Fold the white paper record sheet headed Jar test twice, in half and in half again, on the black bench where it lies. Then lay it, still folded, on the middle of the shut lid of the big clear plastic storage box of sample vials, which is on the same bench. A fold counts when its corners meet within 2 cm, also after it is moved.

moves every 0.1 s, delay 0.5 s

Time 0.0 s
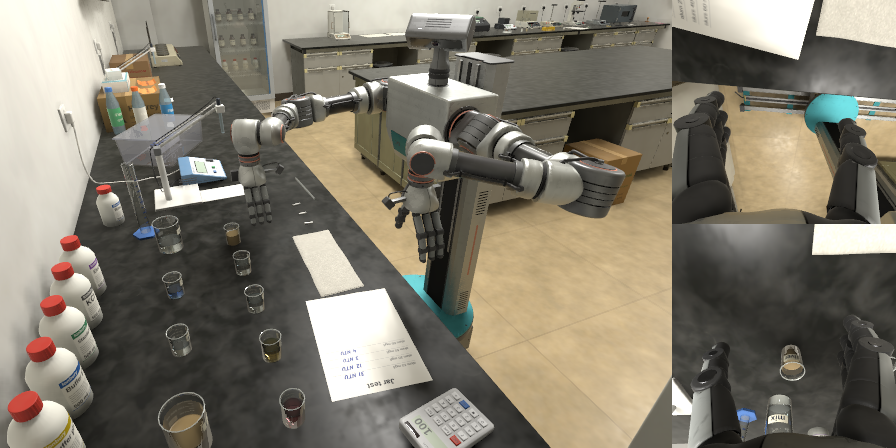C531 R436653524500600500537500407126t500425645i523574647m500574647r477574647e465603605 L544639458500600500463500593126t500576645i523426647m500426647r477426647e621593432

hold
R500498500 L500498500
R500492500e500492500 L500492500e500492500
R500485500e500484500 L500485500e500484500
R500479500e500479500 L500479500e500479500
R500474501e500478500 L500474501e499479500
R500479500e500481500 L500479500e499482500
R500485500e500484500 L500485500e500484500
R500484500e500484500 L500484500e500483500
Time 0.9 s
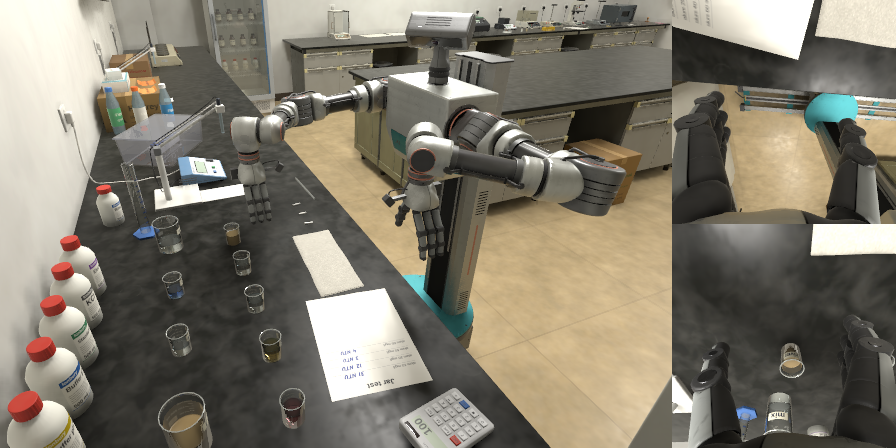C531 R436649524500600500537500407126t500425645i523574647m500574647r477574647e465600605 L544635458500600500463500593126t500576645i523426647m500426647r477426647e621590432

R500481500e500482500 L500482500e500482500
R500481500e500482500 L501482500e500482500
R500482500e500482500 L500482500e500482500
R500483500e500482500 L500482500e500482500
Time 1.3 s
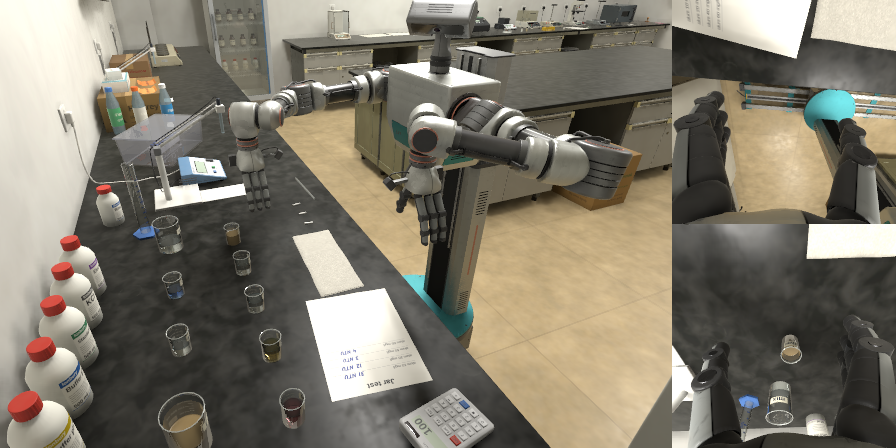C531 R436641525500600500537500407126t500425645i523574647m500574647r477574647e465593605 L544627458500600500463500593126t500576645i523426647m500426647r477426647e621583432

R500483500e500482500 L500483500e500482500
R500484500e500482500 L500484500e500481500
R500487500e500484500 L500487500e501482500
L500494500
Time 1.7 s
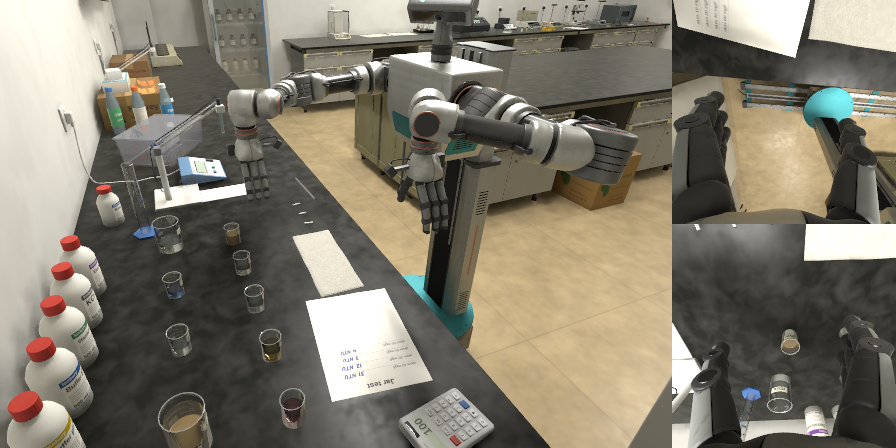C531 R436633525500600500537500407126t500425645i523574647m500574647r477574647e465585605 L544618458500600500463500593126t500576645i523426647m500426647r477426647e621576432

hold
hold
hold
hold
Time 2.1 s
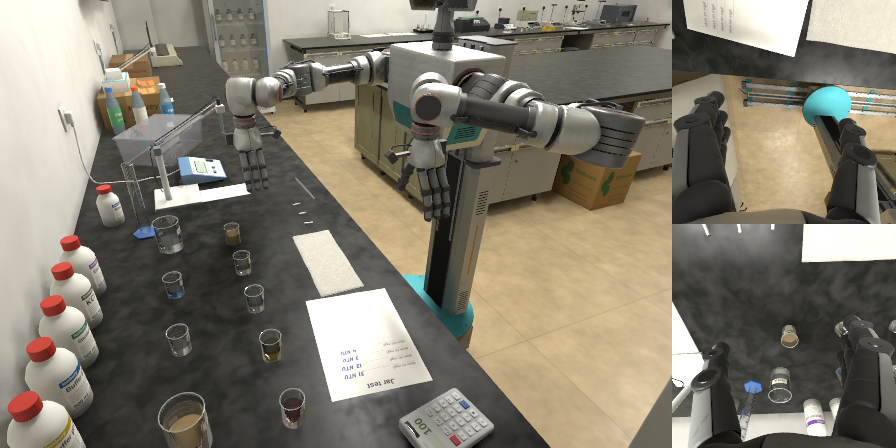C531 R436625524500600500537500407126t500425645i523574647m500574647r477574647e465577605 L544611458500600500463500593126t500576645i523426647m500426647r477426647e621567432

hold
B500501504
B500503513
B500505523
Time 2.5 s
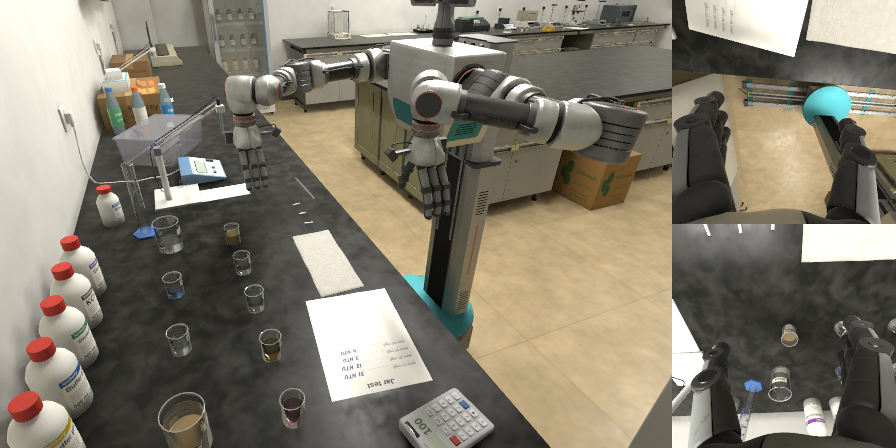C531 R435625524500600500537500407126t500425645i523574647m500574647r477574647e465575605 L544610458500600500463500593126t500576645i523426647m500426647r477426647e621565432

B500508533
B501510542
B501512550
B501514557
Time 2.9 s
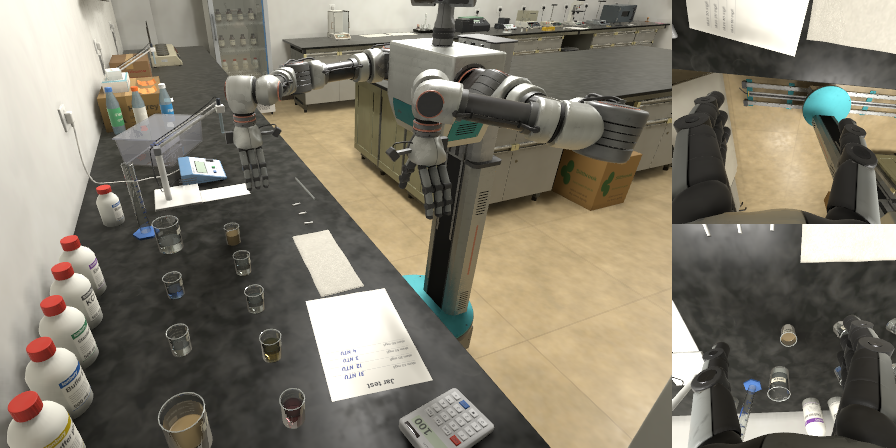C531 R436625523500600500538500407126t500425645i523574647m500574647r477574647e465575604 L545610458500600500462500593126t500576645i523426647m500426647r477426647e622565432

B503516564
B504517570
B504518574
B505519576
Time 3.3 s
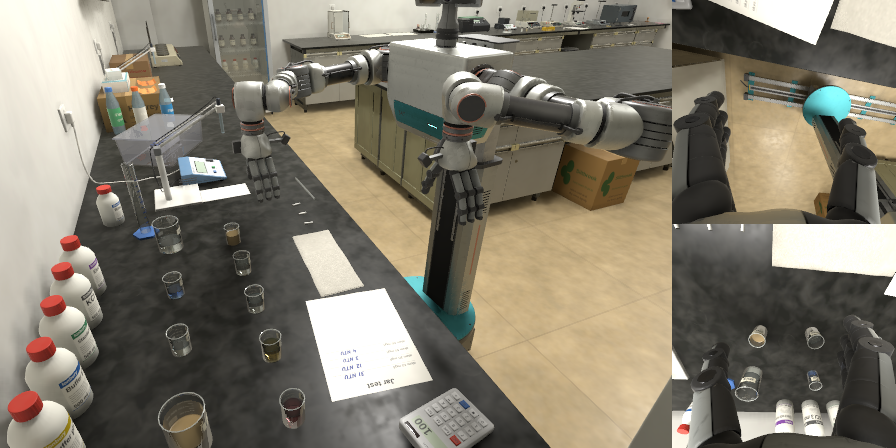C531 R446625503500600500548500412126t500425645i523574647m500574647r477574647e465575589 L561610450500600500452500588126t500576645i523426647m500426647r477426647e638565432

B508519578
B509518578
B509518578
B510517576
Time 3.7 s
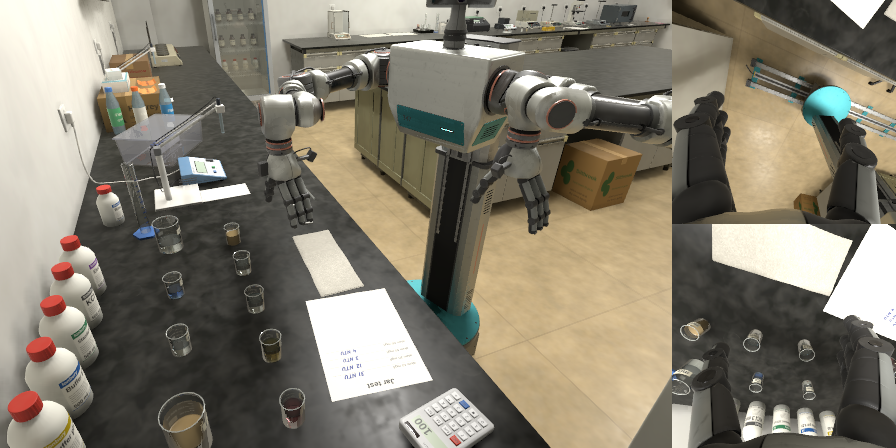C531 R468625468500600500565500424126t500425645i523574647m500574647r477574647e469575558 L592610440500600500435500576126t500576645i523426647m500426647r477426647e670565438

B510515572
B510513567
B510511562
B509510556
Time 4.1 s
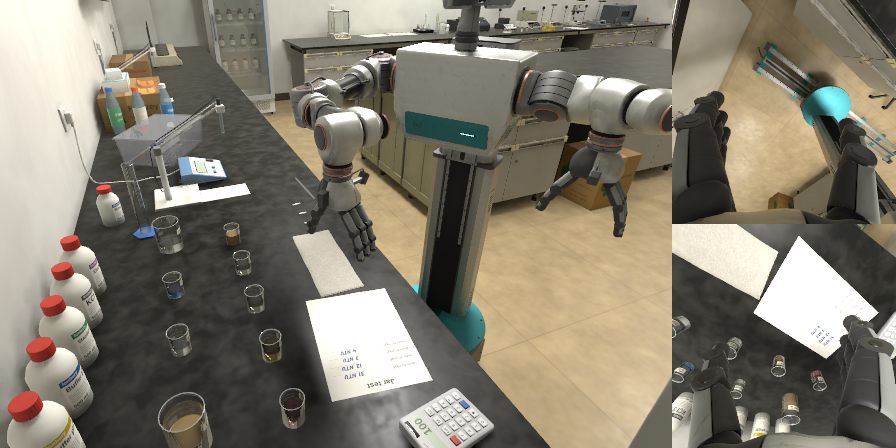C531 R501625432500600500581500441126t500425645i523574647m500574647r477574647e481575521 L628610434500600500419500559126t500576645i523426647m500426647r477426647e704565452

B508508548
B508506539
B506504530
B503503521
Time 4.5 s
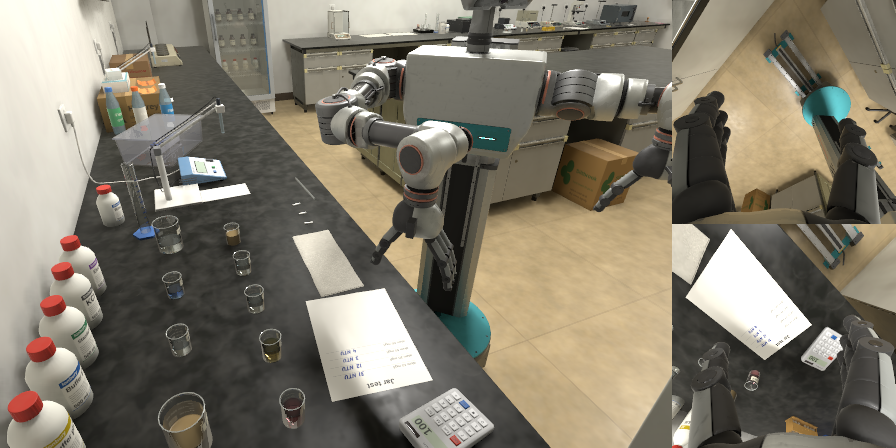C531 R537625408500600500592500460126t500425645i523574647m500574647r477574647e498575488 L660610437500600500408500540126t500576645i523426647m500426647r477426647e731565471

B501502511
hold
hold
hold
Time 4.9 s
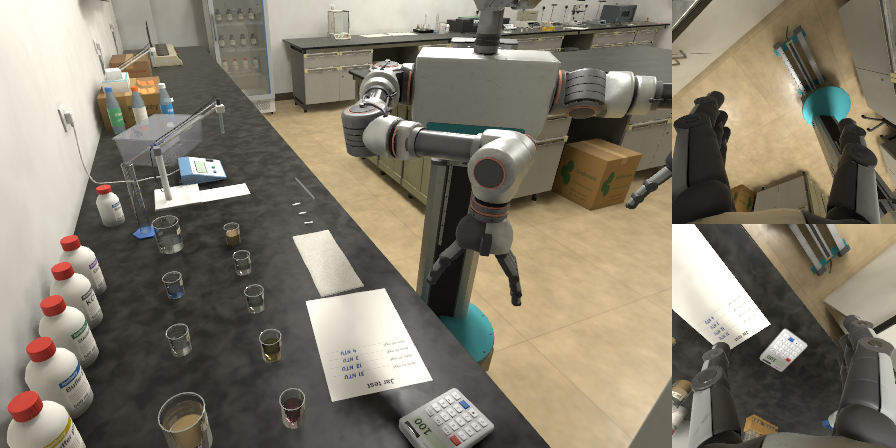C531 R561625396500600500596500474126t500425645i523574647m500574647r477574647e513575469 L679610442500600500404500526126t500576645i523426647m500426647r477426647e746565487

hold
hold
hold
Li500498499r500498499
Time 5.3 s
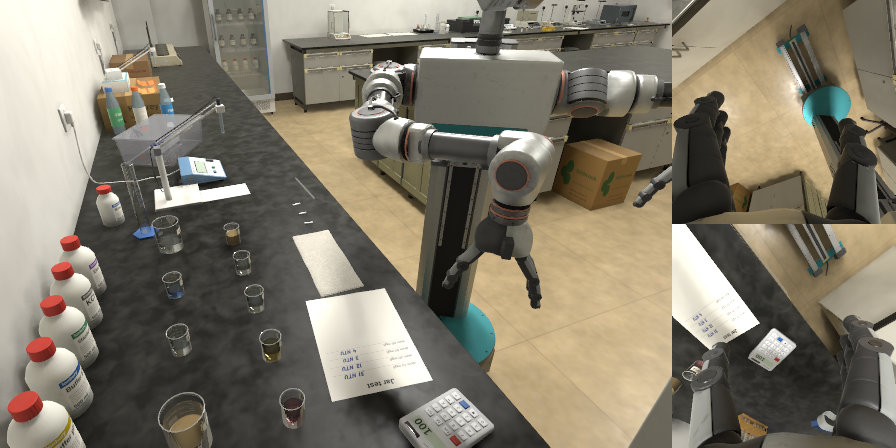C531 R566624394500600500597500476126t500425645i523574647m500574647r477574647e517575464 L683610444500600500403500524126t500576645i523426647m500426647r477426647e749565492

Li500491496r500491496
Li500483491r500483491
Li500481489r500481489
Li500480487r500480487
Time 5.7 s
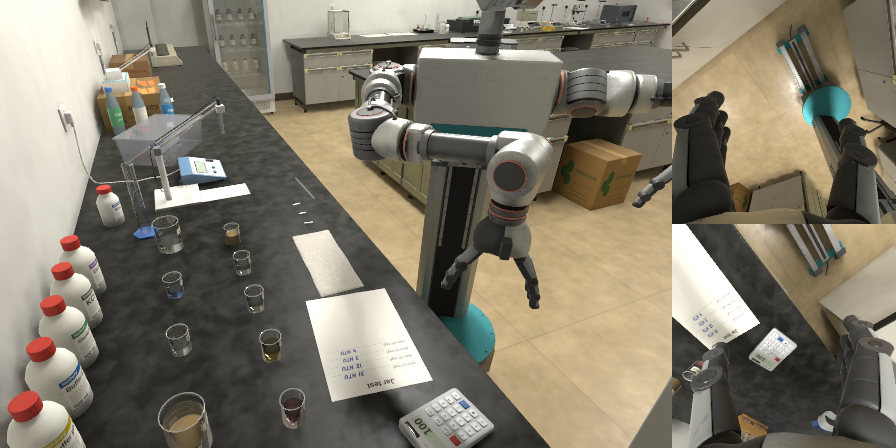C531 R566625394500600500597500476126t500425645i523574647m500574647r477574647e517575464 L683610444500600500403500524126t500576645i523426647m500426647r477426647e749565492

Li500486490r500486490
L500500500
hold
Li500498498r500498498
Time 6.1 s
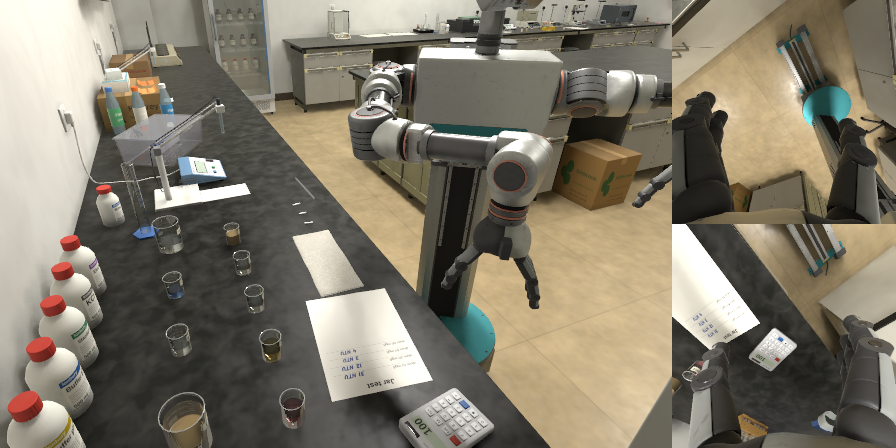C531 R566625394500600500597500476126t500425645i523574647m500574647r477574647e517575464 L683610444500600500403500524126t500576645i523412640m500426647r477412640e749565492

R495501505499495501500t500505500i500495500m500495500r500495500 L491506497501492504500t500494500m500506500
R486504512497485503500t500511500i500489500m500489500r500489500 L474516491502479512500t500489500m500511500
R478506517496479504500t500511500i500489500m500489500r500489500 L462522486504470517500t500489500m500512500
R475506519496477504500t500510499i500489499m500489499r500489499 L460523485506467518500t500490499m500511499
R476505519496477504500t500507499i500489499m500489499r500489499 L462522486507466518500t500492500m500511500
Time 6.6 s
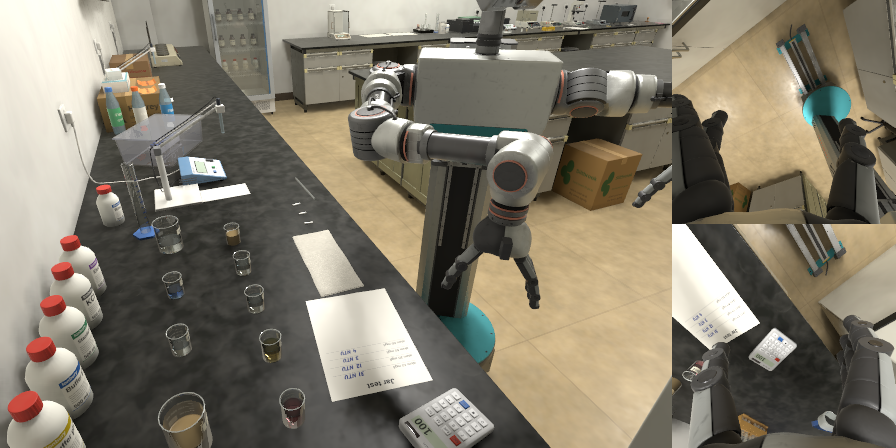C531 R566625394500600500597500476126t500425645i523574647m500574647r477574647e517575464 L683610444500600500403500524126t500576645i523400631m500426647r477400631e749565492

R477505519496477504500t500506500i500489500m500489500r500489500 L464521487508466518500t500493500m500511500
R478506519496477505500t500506500i500488500m500488500r500488500 L466519488510467517500t500494500m500512500
R477506519496477505500t500507500i500494500m500494500r500494500 L468518488511467517500t500494500m500512500
R476506519496477504500t500508500i500495500m500495500r500495500 L468517488513468517500t500493499m500512500
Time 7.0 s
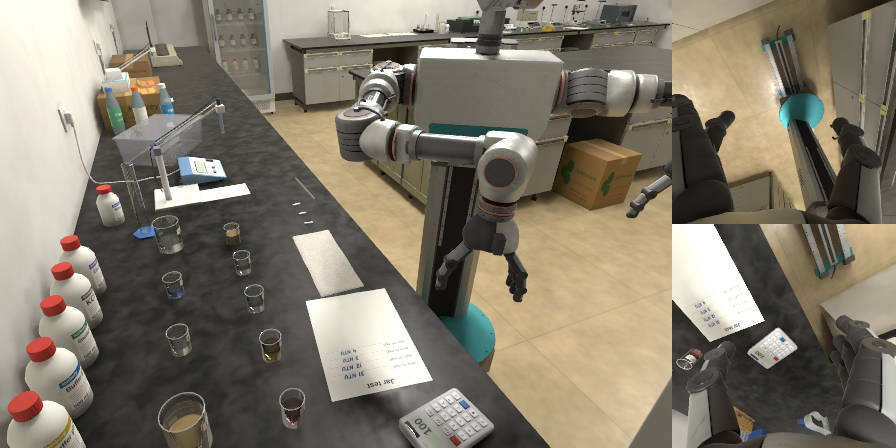C531 R560626399496600496600503495113t500434646i523564647m500564647r477564647e507577467 L673616440485599502401485496113t500567645i523400631m500436647r477400631e748564489

R476506519496477504500t500509499i500496500m500496500r500496500e468498520 L468515489516469517500t500492499m500512500
R476506519497477505500t500505500i500499500m500499500r500499500 L465512492518471517500t500491500m500512500e494509486
R476506519497478505500t500508500i500493500m500493500r500493500 L459509495521473518500t500491500m500512500e491510482
R476506518496478504500t500501500i500499500m500499500r500499500 L455506498523476519500t500490500m500512500e488509479
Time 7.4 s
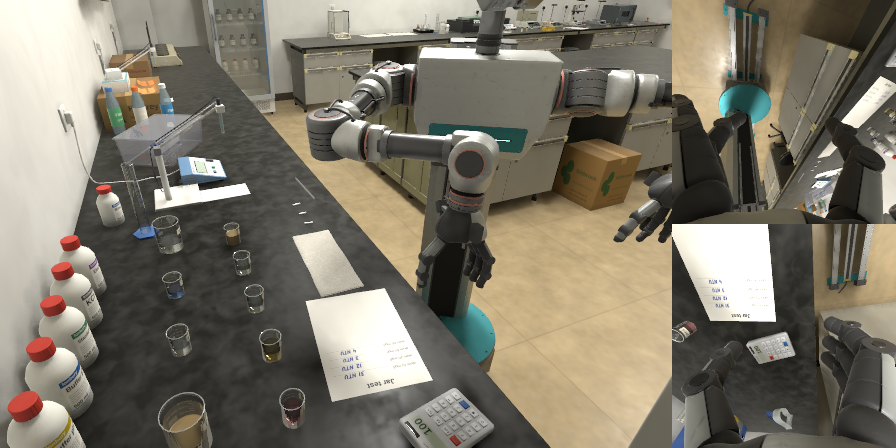C531 R550628407493599487595511530092t500441645i523551647m500551647r477551647e492578473 L656625435460592501422466447092t500558646i523400631m500449647r477400631e746565484

R476507518496477504500t500502500i500499500m500499500r500499500 L452503500525478519500t500491500m500512500
R476508519496477504500t500515499i500493500m500493500r500493500 L453503501526479519500t500491500m500505500
R476508519496477504500t500502500i500501500m500501500r500501500 L457503500527479519500t500489500m500505500
R476508519496477504500 L462504499527480518500t500488500
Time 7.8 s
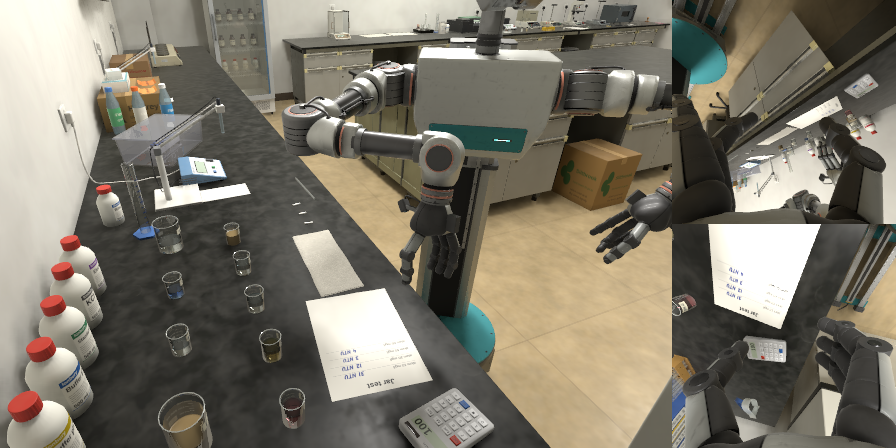C531 R539631415492597478577520561079t500449645i523546647m500546647r477546647e477578483 L640632431439579498465471411070t500551645i523400631m500463647r477400631e743567478

R476508519496477504500 L465505499528480518500t500488500
R476509519496477504500 L469506498529480517500t500491500
R476511518495477505500t500499500 L474508496529480515500t500491498i500499499m500515495r500499499
R476515518495477505500 L479511496529480515500t500498500i500498498m500501500r500498498
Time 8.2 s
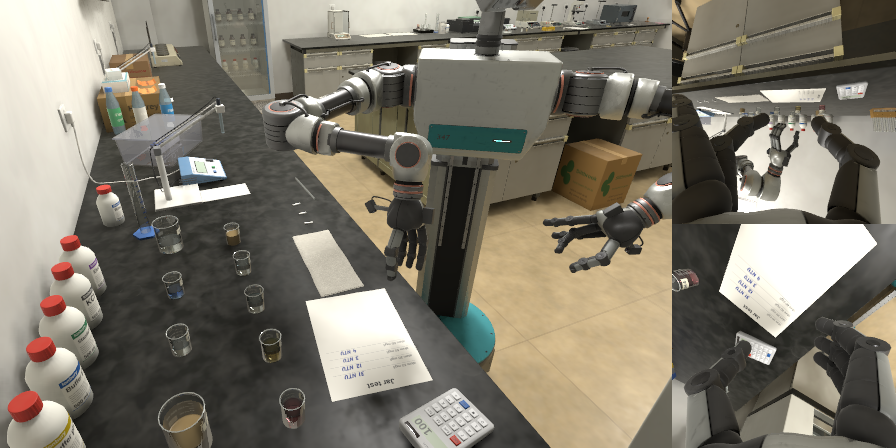C531 R529634424495595469550529582072t500453645i523543647m500543647r477543647e465580495 L619633431420560501502503400047t500541645i523400631m500476647r477400631e736572468

R476518519496477504500 L484515495530479514500t500495499m500504499
R480520515497482503500 L489518495530479513500t500498500i500496497m500493502r500496497
R489519508498490502500 L491520496530480513500
R496519503499496501500 L495523495531480513500
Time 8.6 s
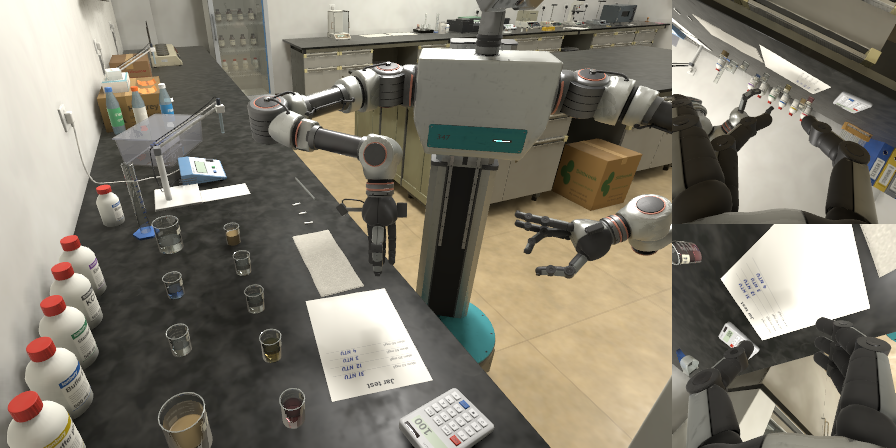C531 R519638432501592462516537591072t500454645i523544647m500544647r477544647e454581511 L603635430408539497524548416033t500529645i523400631m500479647r477400631e731587464

R499520501 L498526494531479512500i500499499r500499499
R500516500 L501527494531480511500
R500507500 L504527493531480511500
R500502500 L505525491531481512500
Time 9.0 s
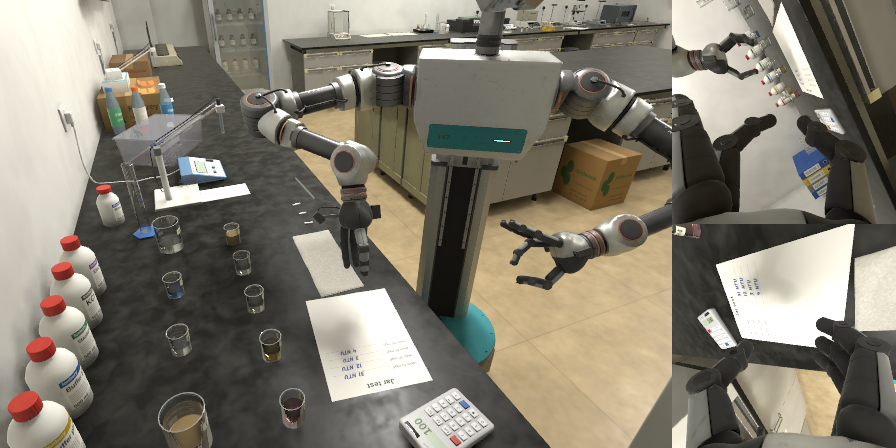C531 R509645440509590458484543589073t500454645i523544647m500544647r477544647e447582527 L596641428405525483530584456023t500524645i523400631m500483646r477400631e727610471

L506522489531482514500
L506519487531483514500
L506517485532483515500
L506514483531484516500
